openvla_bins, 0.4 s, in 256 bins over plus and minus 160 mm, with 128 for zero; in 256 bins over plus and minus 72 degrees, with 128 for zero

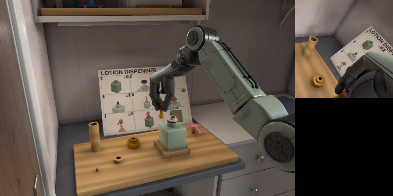R 52 27 786, -1 94 34, -69 -25 68, 1, tips 19 46 149, 31 67 150, 8 65 149, -13 49 74. Base. Camera 497, -1 -94 -34

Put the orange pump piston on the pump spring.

155 125 139 128 124 127 0 128 128 128 128 128 128 128 128 128 128 128 128 128 128 128
